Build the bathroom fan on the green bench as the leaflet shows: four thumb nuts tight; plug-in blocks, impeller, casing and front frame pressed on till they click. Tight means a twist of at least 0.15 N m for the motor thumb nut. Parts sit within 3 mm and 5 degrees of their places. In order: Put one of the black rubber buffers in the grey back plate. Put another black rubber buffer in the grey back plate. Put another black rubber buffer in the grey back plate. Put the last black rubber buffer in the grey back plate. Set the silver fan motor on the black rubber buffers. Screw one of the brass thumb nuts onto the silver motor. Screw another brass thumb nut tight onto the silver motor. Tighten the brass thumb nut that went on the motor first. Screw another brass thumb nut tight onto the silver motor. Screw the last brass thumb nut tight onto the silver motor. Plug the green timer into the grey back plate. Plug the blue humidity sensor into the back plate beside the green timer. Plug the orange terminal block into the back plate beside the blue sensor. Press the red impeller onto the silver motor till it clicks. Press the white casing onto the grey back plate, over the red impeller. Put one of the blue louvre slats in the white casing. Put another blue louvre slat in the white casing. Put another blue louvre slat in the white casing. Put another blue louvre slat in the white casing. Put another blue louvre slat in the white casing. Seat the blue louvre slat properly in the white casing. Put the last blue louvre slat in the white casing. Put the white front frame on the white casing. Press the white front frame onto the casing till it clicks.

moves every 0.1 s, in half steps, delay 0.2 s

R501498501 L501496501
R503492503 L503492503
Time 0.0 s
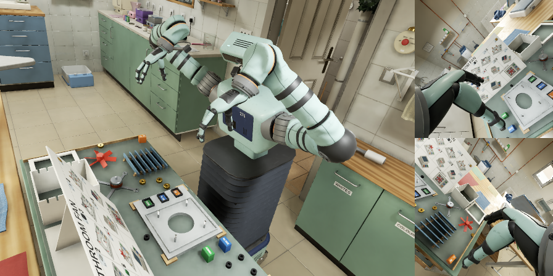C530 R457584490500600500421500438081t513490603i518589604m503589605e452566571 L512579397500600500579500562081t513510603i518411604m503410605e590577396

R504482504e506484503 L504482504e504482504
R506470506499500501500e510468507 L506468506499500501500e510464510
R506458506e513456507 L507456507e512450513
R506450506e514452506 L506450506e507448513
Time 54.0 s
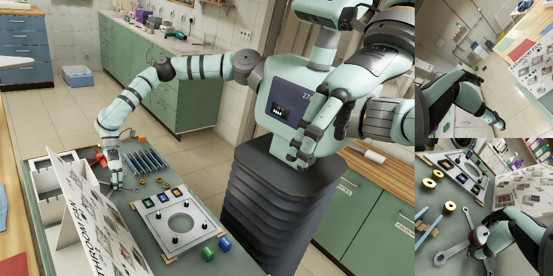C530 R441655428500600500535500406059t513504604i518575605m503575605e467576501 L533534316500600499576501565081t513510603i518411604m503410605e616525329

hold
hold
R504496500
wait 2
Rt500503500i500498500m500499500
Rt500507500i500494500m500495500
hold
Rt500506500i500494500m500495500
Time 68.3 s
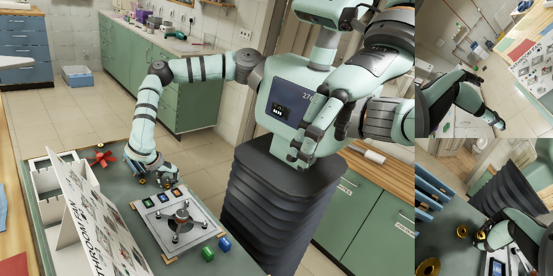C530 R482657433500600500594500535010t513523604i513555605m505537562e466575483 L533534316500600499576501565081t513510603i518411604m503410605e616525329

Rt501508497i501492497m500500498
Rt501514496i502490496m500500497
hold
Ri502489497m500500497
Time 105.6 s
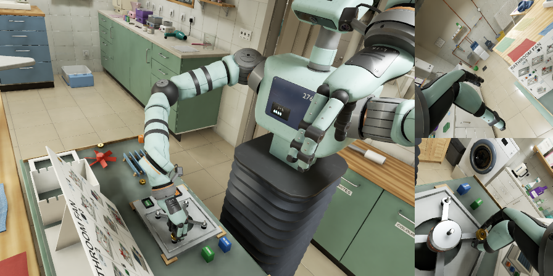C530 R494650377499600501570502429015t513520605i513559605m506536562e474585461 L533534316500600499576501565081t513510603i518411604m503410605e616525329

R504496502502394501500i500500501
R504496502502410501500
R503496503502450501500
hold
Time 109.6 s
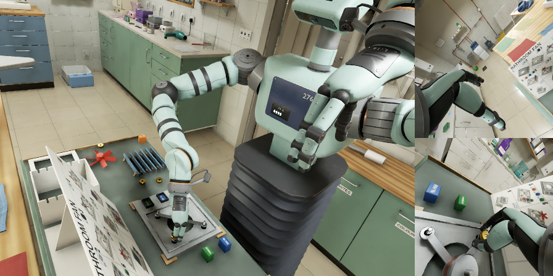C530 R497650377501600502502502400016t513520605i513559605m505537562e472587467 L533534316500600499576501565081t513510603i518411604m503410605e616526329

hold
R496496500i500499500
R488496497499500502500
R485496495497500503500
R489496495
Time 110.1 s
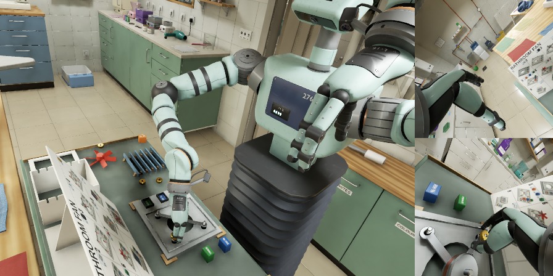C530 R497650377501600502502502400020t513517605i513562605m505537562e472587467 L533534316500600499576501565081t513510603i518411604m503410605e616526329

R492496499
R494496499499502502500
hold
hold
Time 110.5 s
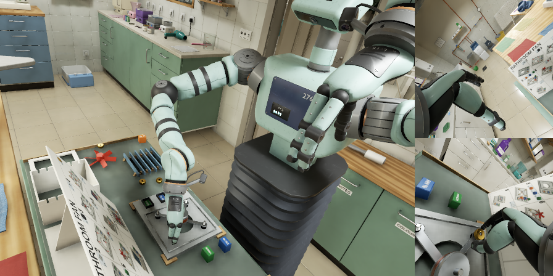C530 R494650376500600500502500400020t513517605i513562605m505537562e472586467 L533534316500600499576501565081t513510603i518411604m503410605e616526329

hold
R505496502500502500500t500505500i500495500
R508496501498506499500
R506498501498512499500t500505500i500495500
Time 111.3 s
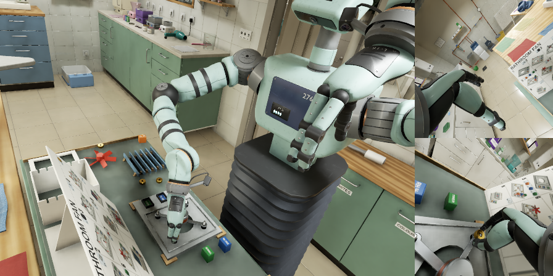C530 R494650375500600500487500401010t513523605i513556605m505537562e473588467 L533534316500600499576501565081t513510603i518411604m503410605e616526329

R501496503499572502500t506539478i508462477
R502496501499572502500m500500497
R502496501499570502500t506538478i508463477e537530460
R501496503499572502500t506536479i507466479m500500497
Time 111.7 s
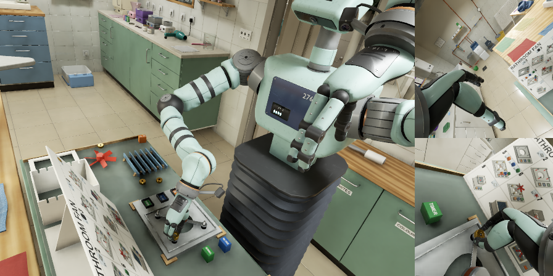C530 R494650375500600500445500416006t512527604i513553604m505537560e478597464 L533534316500600499576501565081t513510603i518411604m503410605e616526329

R501496503500572500500t506532484i506470484
R501496503502572501500t505527488i504474488m500500497e553530453
R501496503501566503500t505523491i504478491
R501496503501540503500t504519493i503481493m500500498
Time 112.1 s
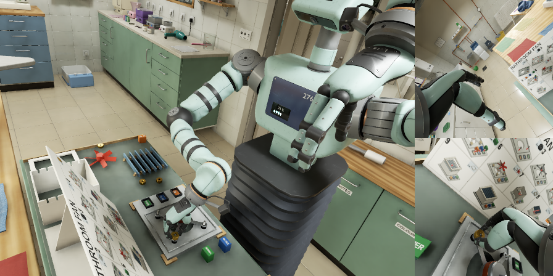C530 R494650375501600499410500456006t511526604i513553604m505537557e487604456 L533534316500600499576501565081t513510603i518411604m503410605e616525329

Rt504516495i503484495m500500498
R501496503500502500500t503513496i502487496m500501498
Rt502512496
Rt501509497i501490497
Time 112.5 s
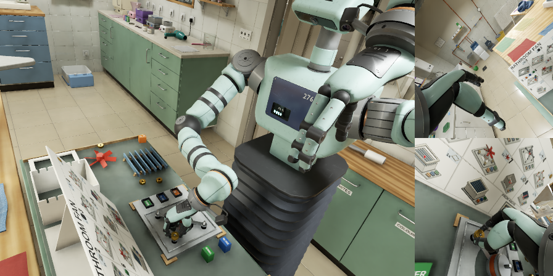C530 R494650375500600500401500486007t513526604i513554605m505537554e495608450 L533534316500600499576501565081t513510603i518411604m503410605e616526329

R501498503500492500500t500503499i501497499
R501496503500480500500t500499500i501500500m500499501
R501496503500446500500t500499500i501501500
R499498502500412500500t500498500i500501500e430454550
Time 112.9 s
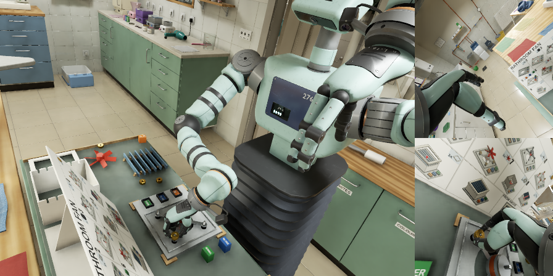C530 R494650375500600500402500482009t513525604i513555605m505538553e494608451 L533534316500600499576501565081t513510603i518411604m503410605e616526329

R498498504500396500500t500498500i500502500
R500496504501392498500t500496500i500503500
R500496504499392497500i500502500
R501496503499392497500t500497500m500500502e455436533
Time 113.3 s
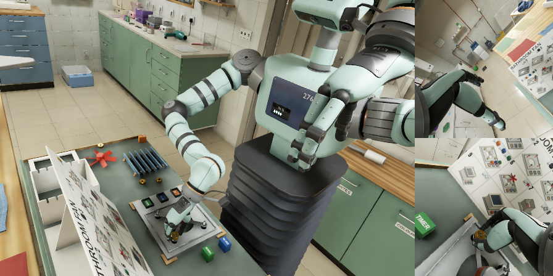C530 R495650375499600501433500426012t513523604i513557605m505537554e482600459 L533534316500600499576501565081t513510603i518411604m503410605e616525329

R499496502499398497500t500499500m500500505
R499494502500404496500m500500505
R497494503501410498500m500500505
R496494500498414499500m500500504
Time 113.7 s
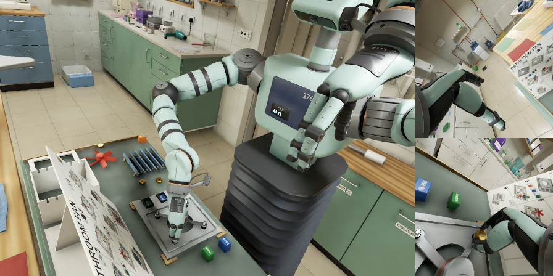C530 R495651376499600501496501400015t513520604i513558605m505537556e473587466 L533534316500600499576501565081t513510603i518411604m503410605e616525329

R498494499499412497500
R502494501500402496500m500500502
R504496502499408497500
R504496502499446497500
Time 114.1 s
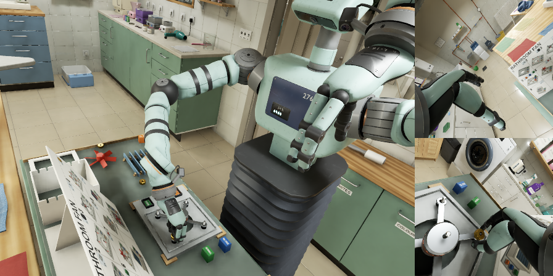C530 R494650375499600501566501425015t513520604i513558605m505537561e473583462 L533534316500600499576501565081t513510603i518411604m503410605e616525329

hold
hold
hold
hold
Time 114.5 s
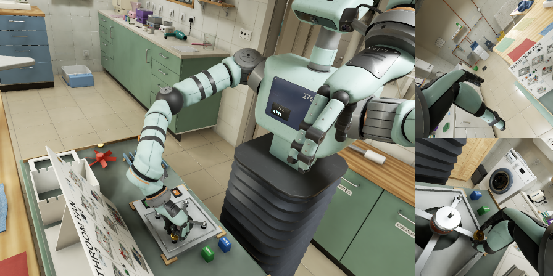C530 R495650375501600500587499451015t513520604i513558605m505537562e478587454 L533534315500600499576501565081t513510603i518411604m503410605e616525329

hold
R499498502
R499498502499500502500
hold
hold
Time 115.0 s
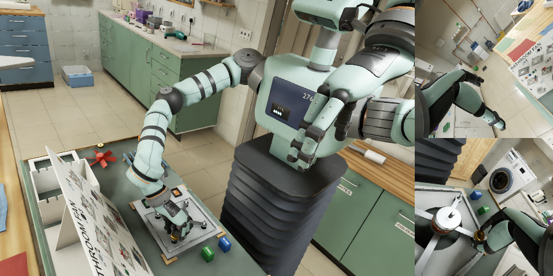C530 R494650375500600500587500451015t513520604i513558605m505537562e478587454 L533534316500600499576501565081t513510603i518411604m503410605e616525329

R500496504500502500500t500503501i500496500
R498496504500506500500t500504501i500495500
R498496504500512500500t500504500i500495500
R501496503500522500500t500504499i500496499
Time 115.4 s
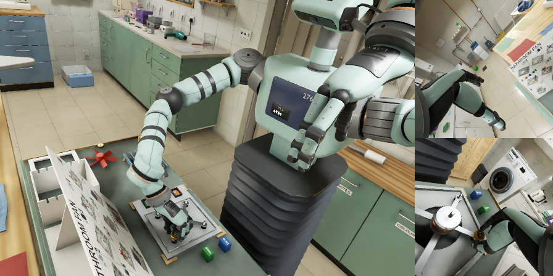C530 R494650375500600500587500451014t513520604i513558605m505537562e478587454 L533534316500600499576501565081t513510603i518411604m503410605e616525329

R501498503500542500500t501516495i502484494m500500498e482488527
R498498504500560500500t503528488i505472487m500500497
R498496505500568500500t505537479i507464478
R498496504500570500500i508464477m500500497
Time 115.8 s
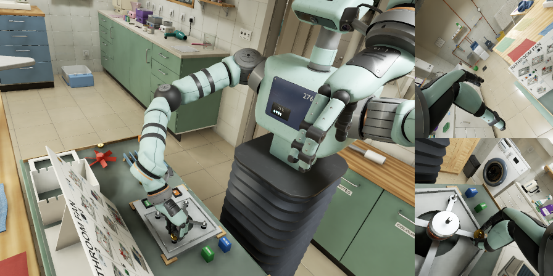C530 R494650375499600500576501435008t513525604i513554605m505537562e475585458 L533534316500600499576501565081t513510603i518411604m503410605e616526329

R500496504498570499500t505536479i508463476
R500496504498570499500t504534481i507465479m500500497
R501496503500570500500t504530484i506468482
R501496503499570502500t504526488i505472486m500500497
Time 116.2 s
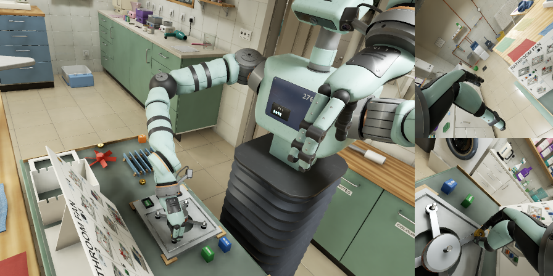C530 R494650376500600501533501406005t513527603i513553605m506537558e471577463 L533534316500600499576501565081t513510603i518411604m503410605e616526329

R501496503499570502500t504521491i504476490
R499496502497572501500t503518493i503479492m500500498
R499496502499572502500t502516494i503482493m500501498
R499496502499570502500t501514496i503484495
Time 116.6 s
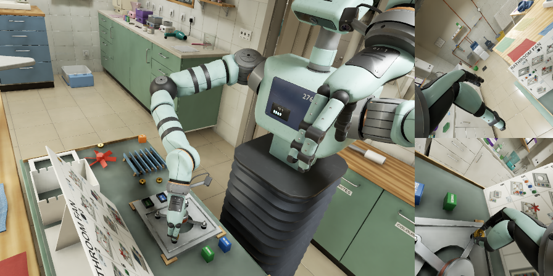C530 R494650376500600501481501402006t513527604i513554605m506537555e472583464 L533534316500600499576501565081t513510603i518411604m503410605e616526329

R501496503499570502500t500513496i502485495
R501496503501570503500t501516495i503483494
R501498503502570501500
R501496503500570500500t501518494e541524457
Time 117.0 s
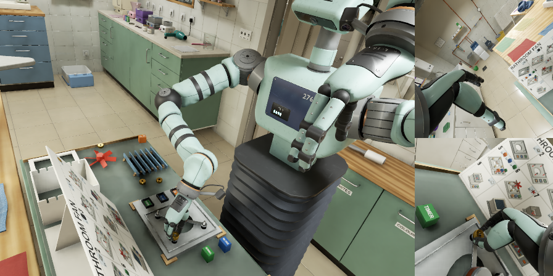C530 R494650376501600500439500421007t514525604i513553605m506538553e477591460 L533534316500600499576501565081t513510603i518411604m503410605e616526329

R500496504499570502500t502519493i502482493
R501498503501566503500t503520492i502481492
R501498503502542501500
Rt503519493i503482493
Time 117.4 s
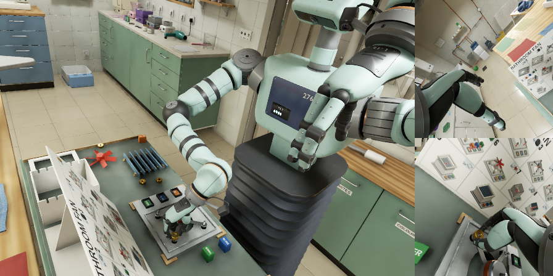C530 R494650376501600499405500469007t512525604i514552605m506538553e485597452 L533534316500600499576501565081t513510603i518411604m503410605e616525329

hold
R500496504
Rt502515495i503486495
R501496503499492502500t500505499i501495499
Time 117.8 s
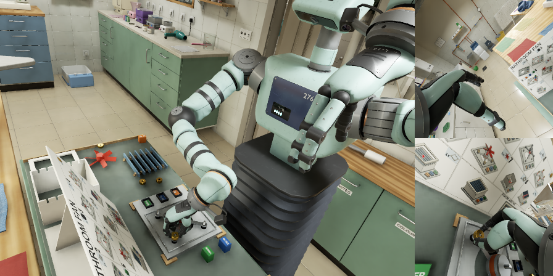C530 R494650376500600500401500487007t513525604i513552605m506538553e489600448 L533534316500600499576501565081t513510603i518411604m503410605e616525329

R501498503499478502500t499500500i500501500
R499498502500446500500t499499500i499501500
R498498504501412498500t500498500i500501500e443462549
R498496504501396498500t499498500i500502500
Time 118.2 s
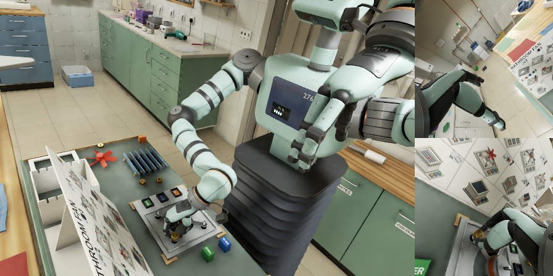C530 R494650376499600500402499479009t513524604i513554605m506538553e488599450 L533534316500600499576501565081t513510603i518411604m503410605e616525329

R500496504501392498500t499497500i500503500
R501496503498392499500e456448546
R501496503499394497500t500498500m500499502
R501496503499402497500m500499505
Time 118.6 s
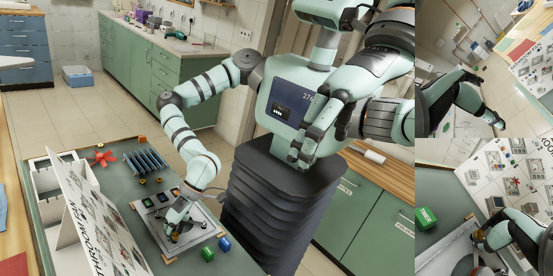C530 R494650376499600501440501420013t513522604i513556605m506538553e477591461 L533534316500600499576501565081t513510603i518411604m503410605e616525329

R501494503499414497500m500499506
R499494502499422497500e492434473
R496494500499426497500e501474478
R495494498498428499500e511540496
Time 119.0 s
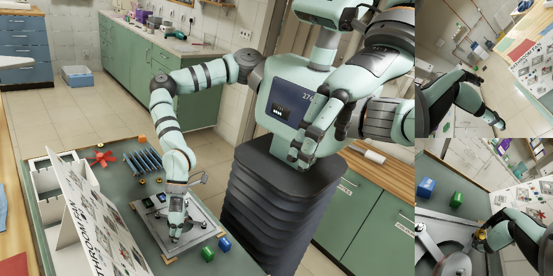C530 R495651376499600501502501400015t513520604i513558605m506537556e471578463 L533534316500600499576501565081t513510603i518411604m503410605e616525329

R500494500501420498500m500500501
R503496503501406498500m500500502
R504496502499416497500i500501500
R504496502498454499500
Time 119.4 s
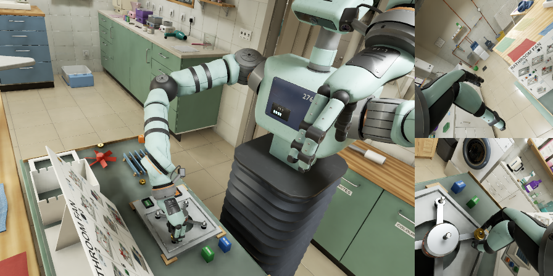C530 R494650376499600501562501422015t513520604i513558605m506536559e473581460 L533534316500600499576501565081t513510603i518411604m503410605e616526329

Rm500500501
Rm500500501
Ri500499500
R501498503500502500500t500504500i500494500
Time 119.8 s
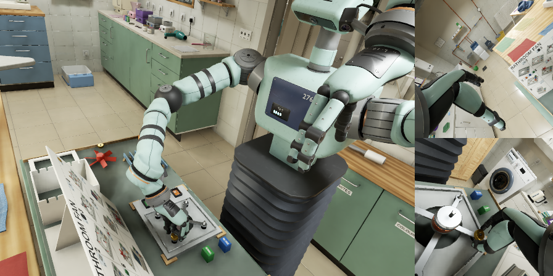C530 R494650375500600500587500451015t513520604i513559605m506536561e477585454 L533534315500600499576501565081t513510603i518411604m503410605e616526329

R501498503500504500500
R503498503500508500500t500504500i500495500
R503496503500516500500t500499500i500498499
R501496503500530500500t501509497i502488496
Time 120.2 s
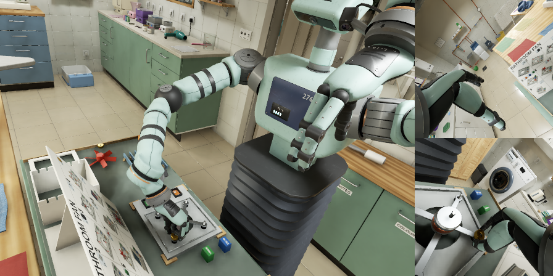C530 R494650376500600500587500450011t513522604i513556606m506536562e477585454 L533534316500600499576501565081t513510603i518411604m503410605e616526329

R501498503500552500500t503525491i505475489m500500498
R498498504500568500500t505536481i508465479m500500497
R498496504500576500500t505538479i508463476
R498496504499576502500m500500497
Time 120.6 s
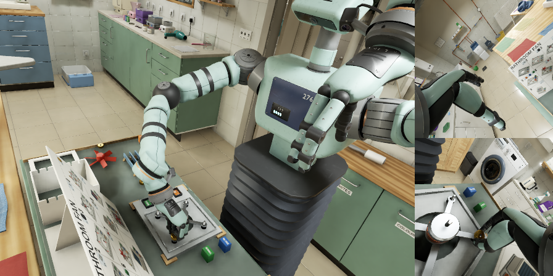C530 R495650375500600500576501436007t513524604i513553605m506536562e474583459 L533534316500600499576501565081t513510603i518411604m503410605e616526329

R500496504498574499500t505535481i508464478
R502498505498574499500t505531484i506467481m500500497
R500498504500574500500t505527488i505471486
R498496504497576501500t506521492i504476490m500500497
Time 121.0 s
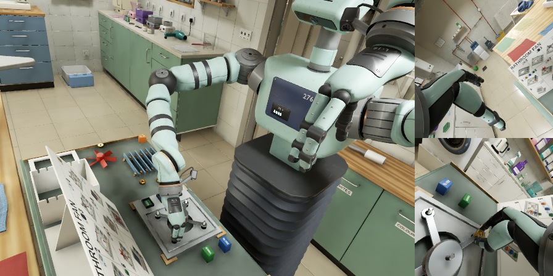C530 R495650375500600501524501403005t511526603i514552605m506536558e471575462 L533534316500600499576501565081t513510603i518411604m503410605e616526329

R498496504499576502500t506516495i503481493
R501496503499576502500t504511497i502485495
R501498503499576502500t502507498i500488496m500501499
R501498503499576502500t502506498i499490496
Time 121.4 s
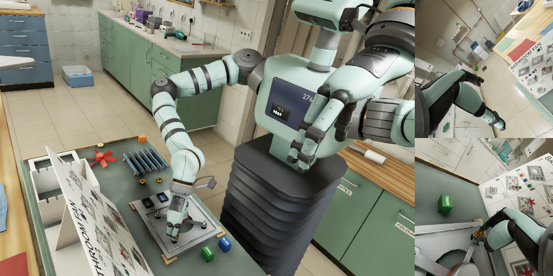C530 R495650375501600500475500403006t512526604i513553605m506536555e473584463 L533534316500600499576501565081t513510603i518411604m503410605e616526329

R500498504501576503500t502508498i501489497m500501499e536528459
R502496505501576503500t502513496i503484495
R503496503501574503500t502521492i504476490
R503498503501560503500t502526489i505472486
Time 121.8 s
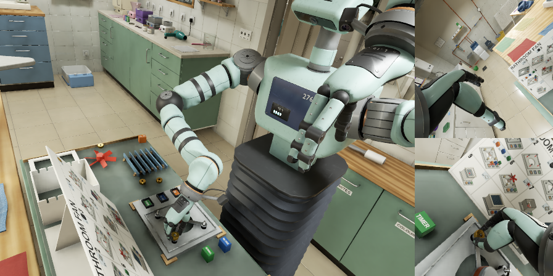C530 R494650375501600500422500437008t514525604i513553605m506537553e479592457 L533534316500600499576501565081t513510603i518411604m503410605e616526329

R503496503502532501500t503524490i504474487
Rt504521492i503476489
Rt503519493i503478491
Rt502517494i503481492
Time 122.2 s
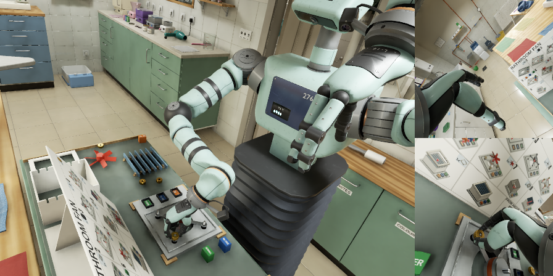C530 R494650375500600500403500474007t513526604i514552605m506538553e486596450 L533534315500600499576501565081t513510603i518411604m503410605e616525329

R502496505499496502500t501510497i501489496
R501498503500488500500t500501500i500499500
R501498503502466501500t499499500i500501500e478484516
R500498504500430500500t499499500i500501500
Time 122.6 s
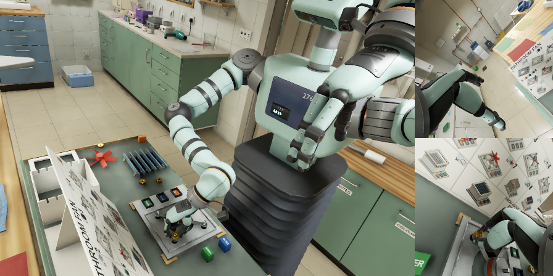C530 R494650375500600499403500474007t514525604i513553605m506538553e486596450 L533534316500600499576501565081t513510603i518411604m503410605e616525329

R498498504501402498500t499498500i500501500
R498496504501392498500t499497500i500501500e450452554
R500496504500392500500t499496500i500502500
R501496503499390497500t500497500
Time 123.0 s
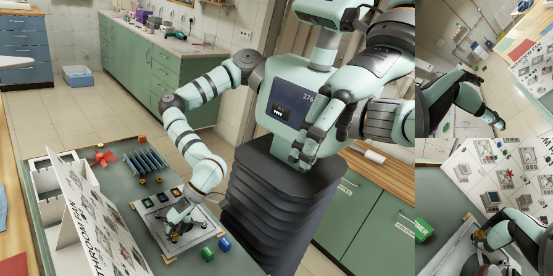C530 R495650375500600500420500441010t514524604i512556606m506538553e479592457 L533534316500600499576501565081t513510603i518411604m503410605e616526329

R501496503499398497500e476432505
R499494502499414497500
R497494501499428497500
R496494498498442499500
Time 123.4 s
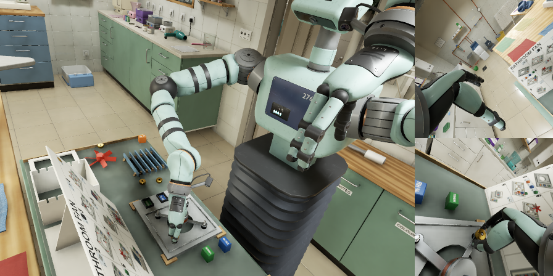C530 R495651376499600501497501400015t513520604i512559606m506538553e471579463 L533534316500600499576501565081t513510603i518411604m503410605e616526329

R498494499498468499500m500499504
R502494501t499500500m500500505
Rm499500505
Rm499500505
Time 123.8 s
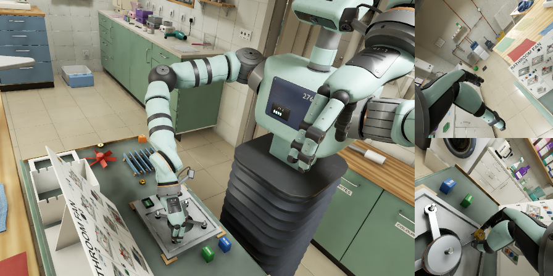C530 R494650376499600500537500407015t514520604i512558606m506538553e471572459 L533534316500600499576501565081t513510603i518411604m503410605e616526329

hold
Rm500499503
R503498503m500500502
hold
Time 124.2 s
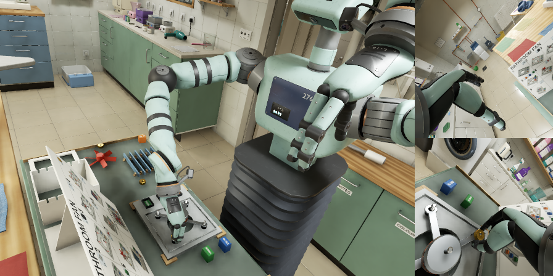C530 R494650376500600500538500408015t513520604i512559606m505537560e471572459 L533534316500600499576501565081t513510603i518411604m503410605e616526329

hold
Ri500497499
R504496502t500504500i501493499
Ri500494500
R502496501500502500500t500504500i500496500
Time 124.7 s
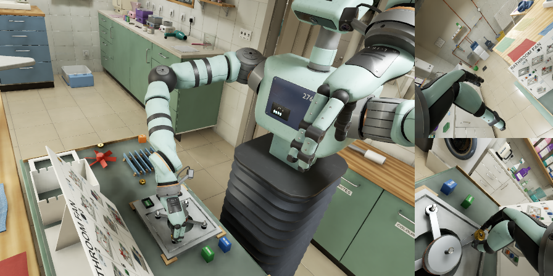C530 R495650376500600500538500408014t513520604i513557605m505536562e471572460 L533534316500600499576501565081t513510603i518411604m503410605e616526329

R501498503500504500500t500504500i500502500
R501498503500510500500t500502500i501496499
R501496503500516500500t502518494i504479492m500500499
R501496503500524500500t504532485i507465482m500500497
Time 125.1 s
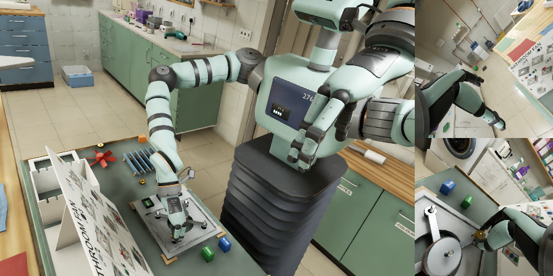C530 R495650375500600500536500407009t513524604i513555605m505537562e471571459 L533534316500600499576501565081t513510603i518411604m503410605e616526329

R503498503500534500500t505539477i507461474
R503498503500542500500m500500497
R500496504499544502500t508539477i508462474m500500497
R500496504499544502500
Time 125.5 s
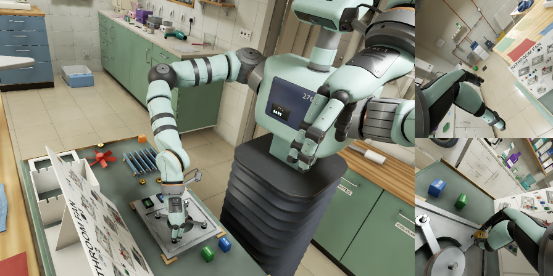C530 R495650375500600501519501402006t511526604i514551605m505537560e471570459 L533534316500600499576501565081t513510603i518411604m503410605e616526329

R499496502498544499500m500500497
R499496502498532499500
hold
Rt511538476m500500498
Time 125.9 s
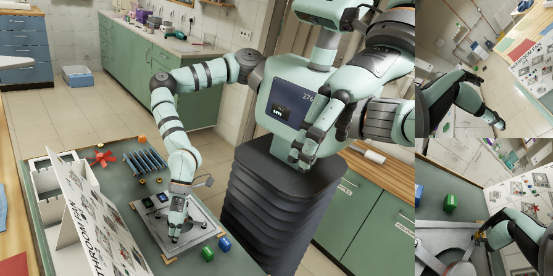C530 R495650375500600500486500401005t509526604i514552605m505537556e471578462 L533534316500600499576501565081t513510603i518411604m503410605e616526329

hold
hold
Rt510538477m500501499
R501496503500506500500
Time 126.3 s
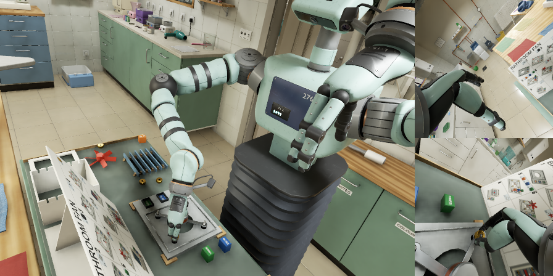C530 R495650375500600500481500402005t511526604i514552605m505537554e472579462 L533534316500600499576501565081t513510603i518411604m503410605e616526329

R503496503500520500500
R503496503500534500500
R503496503500540500500
R503496503500540500500
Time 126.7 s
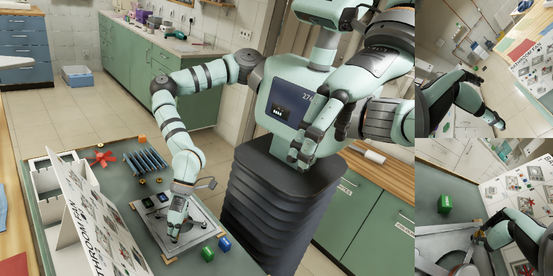C530 R495650375500600500471500404006t513526604i513552605m505538553e472580462 L533534316500600499576501565081t513510603i518411604m503410605e616526329

R503496503500540500500e513514481
R503496503500536500500
R503496503500520500500
hold
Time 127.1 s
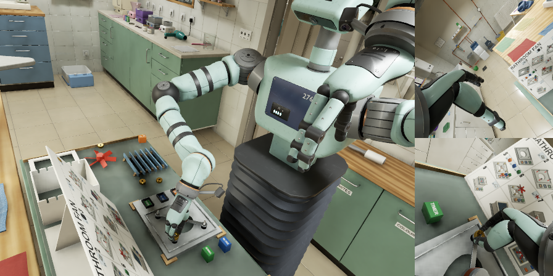C530 R495650375500600500444500417006t514526604i513552605m505538553e474584459 L533534316500600499576501565081t513510603i518411604m503410605e616526329

hold
R503496503500506500500
R503496503500520500500
R503496503500534500500
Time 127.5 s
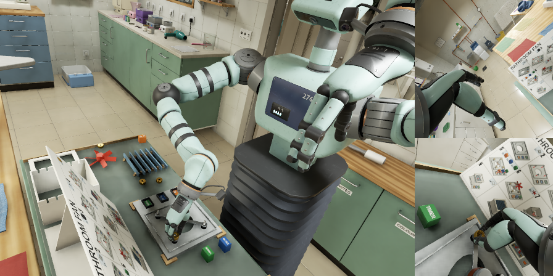C530 R495650375500600500439500421006t514526604i513552605m505538553e475585458 L533534316500600499576501565081t513510603i518411604m503410605e616526329

R503496503500540500500
R505496504500540500500
R505496504500540500500e521510472
R503496503500536500500
